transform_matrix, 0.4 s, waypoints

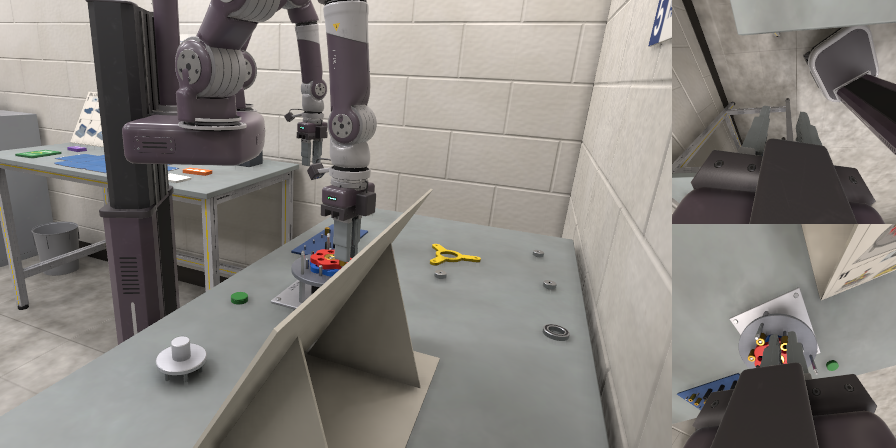R 313 -377 111, 1 -1 -100, -67 -74 0, 13. L 288 324 145, -1 0 -100, -70 -72 1, 40. Base. Camera 202 -1127 409, 11 94 -31, 99 -10 4
right matrix: 0.741 -0.671 0.006 0.313 -0.671 -0.741 -0.006 -0.377 0.009 0.001 -1.000 0.111; gripper: 0.013
left matrix: 0.715 -0.699 -0.009 0.288 -0.699 -0.715 -0.001 0.324 -0.006 0.007 -1.000 0.145; gripper: 0.040
base: 0.000 0.000 0.000

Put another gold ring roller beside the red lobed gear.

right matrix: 0.741 -0.671 0.007 0.314 -0.671 -0.741 -0.006 -0.378 0.009 0.000 -1.000 0.098; gripper: 0.000
left matrix: 0.715 -0.699 -0.009 0.288 -0.699 -0.715 -0.003 0.324 -0.005 0.008 -1.000 0.145
